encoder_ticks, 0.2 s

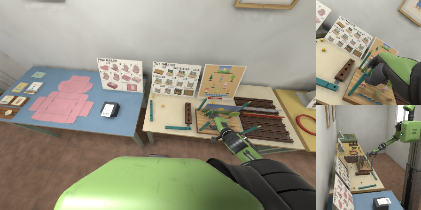R joints -37 50 122 -36 58, 362 -329 1018, 23 3 -97, 96 -14 22, 38, tips 15 43 123, 22 94 126, 4 98 125, -9 33 67. Torso joints 923. Base. Camera 117 2 1662, 51 2 -86, 3 -100 0
1624,2621,3435,1634,2708,38,15,43,123,22,94,126,4,98,125,-9,33,67,923,0,0,2048

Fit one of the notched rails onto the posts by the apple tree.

1628,2605,3422,1643,2691,38,16,43,123,22,94,126,4,99,125,-9,33,67,945,0,0,2048
